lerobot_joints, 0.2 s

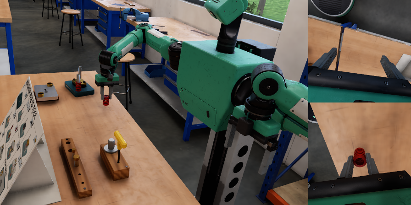R joints 73 97 -85 133 -97 80 -49, 351 -448 947, 0 0 -100, 100 -7 0, 30. L joints 122 90 -90 132 -67 114 -133, 332 417 1172, 0 0 -100, 0 100 0, 110. Torso joints 653. Base. Camera 893 802 1592, -50 -75 -43, -85 51 11
{"right_j1.pos": 73.5, "right_j2.pos": 96.6, "right_j3.pos": -85.4, "right_j4.pos": 132.6, "right_j5.pos": -96.7, "right_j6.pos": 80.0, "right_j7.pos": -49.4, "right_grip.pos": 27, "left_j1.pos": 122.4, "left_j2.pos": 89.8, "left_j3.pos": -89.6, "left_j4.pos": 131.8, "left_j5.pos": -66.7, "left_j6.pos": 113.7, "left_j7.pos": -133.0, "left_grip.pos": 100, "t1.pos": 653.3, "forward.pos": 0.0, "left.pos": 0.0, "turn_left.pos": 0.0}

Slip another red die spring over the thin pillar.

{"right_j1.pos": 76.1, "right_j2.pos": 96.6, "right_j3.pos": -86.3, "right_j4.pos": 132.6, "right_j5.pos": -95.7, "right_j6.pos": 81.5, "right_j7.pos": -49.6, "right_grip.pos": 0, "left_j1.pos": 122.5, "left_j2.pos": 89.6, "left_j3.pos": -89.5, "left_j4.pos": 131.6, "left_j5.pos": -66.5, "left_j6.pos": 113.9, "left_j7.pos": -133.0, "left_grip.pos": 100, "t1.pos": 651.6, "forward.pos": 0.0, "left.pos": 0.0, "turn_left.pos": 0.0}
